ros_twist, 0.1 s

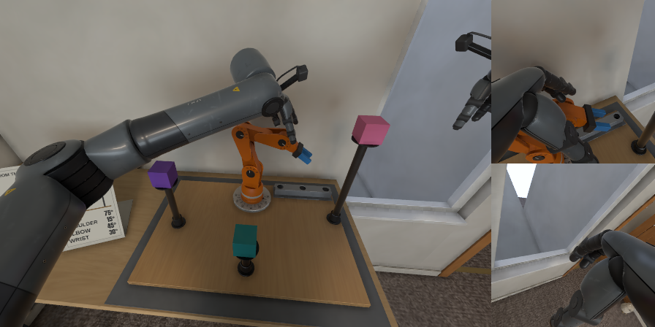R 597 -524 423, 7 4 -100, 58 -81 0, 80, tips 16 -2 124, 28 94 125, 6 95 125, -13 40 67. L 647 -122 365, -6 -45 -89, -99 14 0, 93, tips 17 8 123, 29 -101 125, 6 -102 125, -13 -40 67. Base. Head 1 36. Camera 138 1 620, 81 1 -59, 1 -100 0

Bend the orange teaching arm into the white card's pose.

right_twist: {linear: {x: 0.000, y: 0.000, z: 0.000}, angular: {x: 0.00, y: 0.00, z: 0.00}}
right_gripper: {position: 0.080}
right_thumb: {thumb_x: 0.000, thumb_y: 0.000, thumb_z: 0.000}
right_index: {index_x: 0.000, index_y: 0.000, index_z: 0.000}
right_middle: {middle_x: 0.000, middle_y: 0.000, middle_z: 0.000}
right_ring: {ring_x: 0.000, ring_y: 0.000, ring_z: 0.000}
left_twist: {linear: {x: 0.081, y: 0.024, z: 0.006}, angular: {x: 0.44, y: -0.09, z: -0.29}}
left_gripper: {position: 0.093}
left_thumb: {thumb_x: 0.000, thumb_y: 0.000, thumb_z: 0.000}
left_index: {index_x: 0.000, index_y: 0.000, index_z: 0.000}
left_middle: {middle_x: 0.000, middle_y: 0.000, middle_z: 0.000}
left_ring: {ring_x: 0.000, ring_y: 0.000, ring_z: 0.000}
cmd_vel: {linear: {x: 0.000, y: 0.000}, angular: {z: 0.00}}
head: {pan: 0.00, tilt: 0.00}
